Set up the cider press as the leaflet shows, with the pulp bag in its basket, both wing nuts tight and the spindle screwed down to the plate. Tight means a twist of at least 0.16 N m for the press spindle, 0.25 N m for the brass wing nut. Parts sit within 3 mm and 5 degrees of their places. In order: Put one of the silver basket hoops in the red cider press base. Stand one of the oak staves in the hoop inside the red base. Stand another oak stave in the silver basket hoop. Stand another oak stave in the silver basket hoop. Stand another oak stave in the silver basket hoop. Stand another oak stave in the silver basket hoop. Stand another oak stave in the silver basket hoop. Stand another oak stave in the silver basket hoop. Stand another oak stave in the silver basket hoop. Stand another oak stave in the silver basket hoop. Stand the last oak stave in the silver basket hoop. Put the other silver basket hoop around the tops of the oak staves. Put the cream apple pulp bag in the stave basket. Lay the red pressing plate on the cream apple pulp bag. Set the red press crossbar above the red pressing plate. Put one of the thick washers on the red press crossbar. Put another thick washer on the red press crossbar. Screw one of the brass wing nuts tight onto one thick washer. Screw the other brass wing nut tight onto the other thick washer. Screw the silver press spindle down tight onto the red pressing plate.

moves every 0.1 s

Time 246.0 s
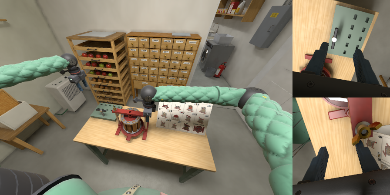C543 R503640347500600501513499599048e628583331 L378618401500600500518500598045e316555289

R478499496499487500500
R476499500500487500500
R483499503500487500500
R493499509500487501500
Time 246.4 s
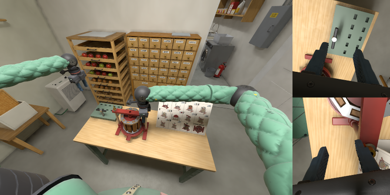C543 R495641346501600500492500600047e620583336 L378618401500600500518500598045e316555290

R498498516500487501500
R503498519500488500500
R507498515500488500500
R515499512500487500500
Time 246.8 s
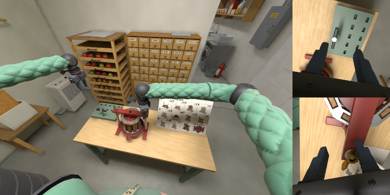C543 R495640353500600500473500596047e620581336 L379618401500600500518500598045e316555290

R526499511501487500500
R531499509501488500500
R525499503500488500500
R507499500500490500500
